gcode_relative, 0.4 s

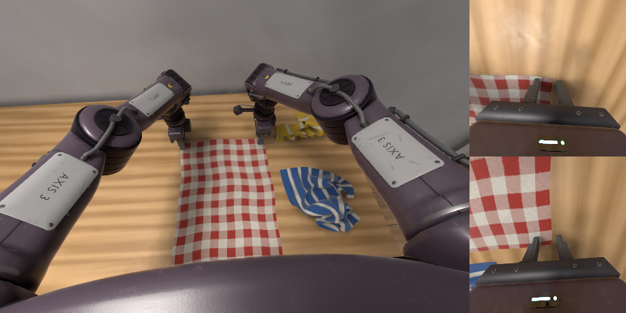R 630 -152 842, 0 1 -100, 100 -2 0, 34. L 635 141 840, -1 0 -100, 100 -1 -1, 34. Base. Head -6 57. Camera 128 -7 1511, 53 -5 -84, -10 -100 0

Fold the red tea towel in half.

T1 G91 G1 X-0.4 Y0.3 Z-4.5
T2 G91 G1 X0.6 Y-1.1 Z-2.9
